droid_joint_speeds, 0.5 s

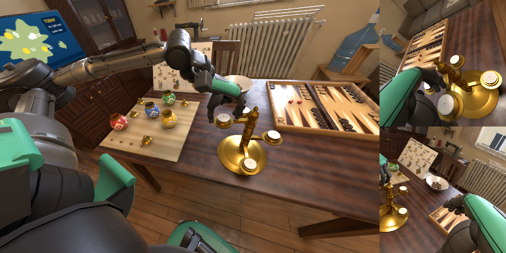R joints 82 64 -38 96 112 -81 -3, 512 -229 347, -10 37 -92, 73 66 19, 96, tips 15 -12 123, 21 106 124, 4 106 125, -13 107 122, -28 104 102. L joints 117 75 -94 132 90 -60 18, 434 154 209, 0 0 -100, -74 67 0, 63, tips 15 -8 125, 24 -85 126, 6 -86 126, -10 -40 65, -22 -39 59. Torso joints 189. Base. Head 35 37. Camera 154 50 476, 52 46 -72, 57 -81 -11

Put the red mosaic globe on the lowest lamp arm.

[0.00, 0.00, 0.00, 0.00, 0.00, 0.00, 0.00, 0.00, 0.000, 0.000, 0.000, 0.000, 0.000, 0.000, 0.000, 0.000, 0.000, 0.000, 0.000, 0.000, 0.000, 0.000, 0.000, 0.04, 0.31, 0.13, -0.01, 0.27, -0.15, -0.35, 0.35, 0.000, 0.000, 0.000, 0.000, 0.000, 0.000, 0.000, 0.000, 0.000, 0.000, 0.000, 0.000, 0.000, 0.000, 0.000, 0.000, 0.000, 0.000, 0.000, 0.00, 0.00]
